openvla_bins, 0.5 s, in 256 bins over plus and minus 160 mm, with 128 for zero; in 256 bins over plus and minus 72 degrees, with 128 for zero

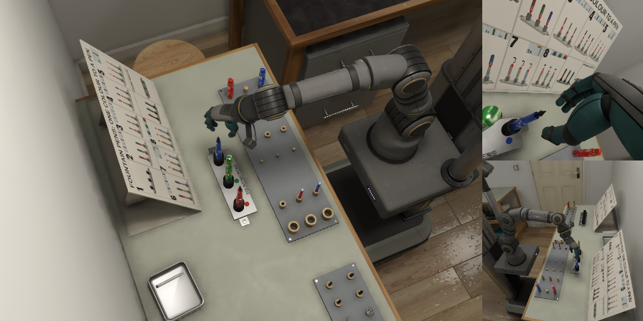R -46 -73 1285, -3 42 91, -90 -40 15, 33, tips 13 16 105, 18 62 105, 4 62 105. Base. Camera 2148, 3 -43 -90

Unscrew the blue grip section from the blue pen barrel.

125 146 161 128 128 129 106 128 128 128 128 128 128 128 128 128 128 128 128
